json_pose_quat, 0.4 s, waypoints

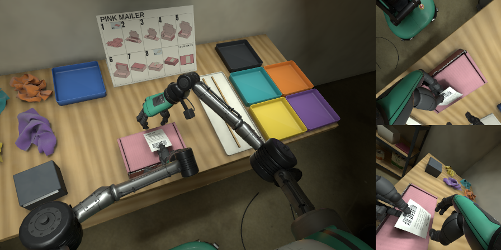R 605 -25 943, 0 0 -100, 13 99 0, 43, tips 15 18 124, 24 76 125, 6 76 125, -10 40 66, -21 39 60. L 521 -27 909, 92 4 -39, 39 1 92, 0, tips 15 -41 124, 24 -51 125, 6 -51 125, -10 -43 56, -22 -42 51. Base. Camera 185 103 1654, 45 -29 -84, -35 -93 13
{"right": {"position": [0.605, -0.025, 0.943], "rotation": [0.001, -0.063, -0.998, 0.000], "gripper": 0.043, "thumb": [0.015, 0.018, 0.124], "index": [0.024, 0.076, 0.125], "middle": [0.006, 0.076, 0.125], "ring": [-0.010, 0.040, 0.066], "little": [-0.021, 0.039, 0.060]}, "left": {"position": [0.521, -0.027, 0.909], "rotation": [0.380, 0.579, 0.602, 0.399], "gripper": 0.000, "thumb": [0.015, -0.041, 0.124], "index": [0.024, -0.051, 0.125], "middle": [0.006, -0.051, 0.125], "ring": [-0.010, -0.043, 0.056], "little": [-0.022, -0.042, 0.051]}, "base": [0.000, 0.000, 0.000]}

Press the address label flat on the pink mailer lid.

{"right": {"position": [0.605, -0.024, 0.943], "thumb": [0.015, 0.017, 0.124]}, "left": {"position": [0.516, -0.027, 0.903], "rotation": [0.354, 0.594, 0.620, 0.370], "gripper": 0.001, "thumb": [0.017, -0.059, 0.116], "index": [0.022, -0.042, 0.122], "middle": [0.005, -0.042, 0.120], "little": [-0.021, -0.041, 0.052]}}
